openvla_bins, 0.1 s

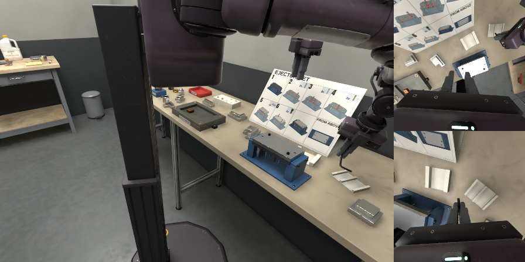R 489 75 689, -13 73 67, 82 45 -34, 5. L 355 -198 722, -1 87 49, 13 49 -86, 26. Base. Camera 510, 1 -87 -49

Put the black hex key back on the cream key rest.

130 131 128 125 119 118 0 128 128 128 128 128 128 60 128 128 128
